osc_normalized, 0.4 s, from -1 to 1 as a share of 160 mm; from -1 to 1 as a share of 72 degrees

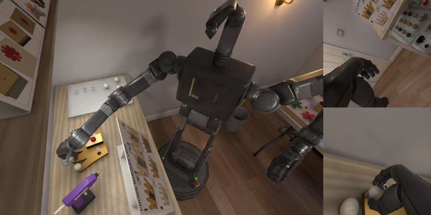R 554 -465 62, 0 0 -100, 42 -91 0, 33, tips 16 22 124, 24 70 126, 6 71 125, -10 43 56, -22 42 50. L 114 435 161, 35 27 -89, -77 63 -11, 60, tips 15 -9 124, 21 -84 125, 4 -84 125, -12 -85 122, -27 -84 111. Base. Camera 632 90 896, -58 -31 -75, -53 85 5

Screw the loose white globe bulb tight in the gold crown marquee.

[-0.004, 0.001, -0.006, -0.001, -0.003, 0.582, 0.19, -0.008, -0.001, 0.000, -0.001, 0.010, -0.006, 0.000, 0.001, 0.000, 0.001, -0.016, 0.044, 0.003, -0.013, 0.036, -0.006, -0.005, 0.003, 0.000, 0.000, 0.000, -0.25, 0.000, 0.000, 0.000, 0.000, 0.000, 0.000, 0.000, 0.000, 0.000, 0.000, 0.000, 0.000, 0.000, 0.000, 0.000, 0.000, 0.000, 0.000]
